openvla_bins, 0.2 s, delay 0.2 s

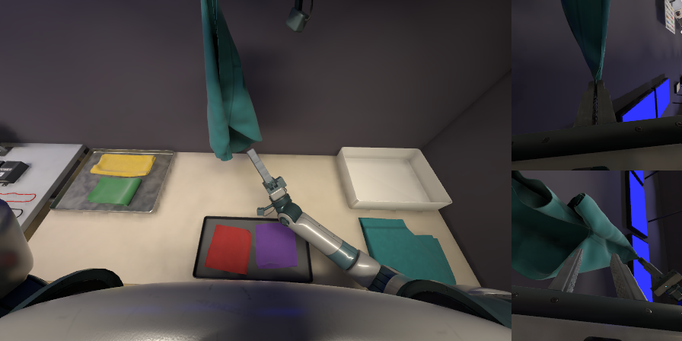R -15 -58 621, -53 -84 -12, 8 9 -99, 52. L -80 -380 339, -73 -42 54, -67 61 -42, 3. Base. Camera 847, 0 -57 -82

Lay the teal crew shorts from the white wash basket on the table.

118 127 131 126 112 135 103 128 126 127 128 128 128 3 128 128 128
